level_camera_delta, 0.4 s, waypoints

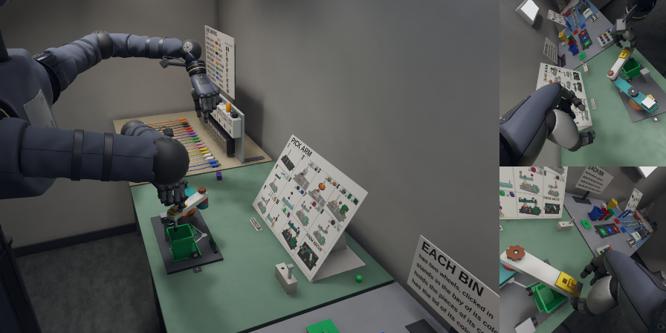R -206 592 890, 1 100 -1, 81 -2 -58, 21, tips 15 22 124, 15 73 125, 6 43 73, -10 40 65, -22 40 57. L -153 446 1205, 0 100 0, -53 0 85, 23, tips 15 -21 124, 15 -74 126, 6 -43 74, -10 -41 66, -21 -39 59. Base. Camera 788, 1 47 88, 100 -1 0

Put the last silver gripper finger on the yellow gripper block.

R520472493500493500499t500500500i500499500m500500501r500500501l500500502 L500500500500500500501t500500500i500500500m500500500r500500500l499500500 B500500500
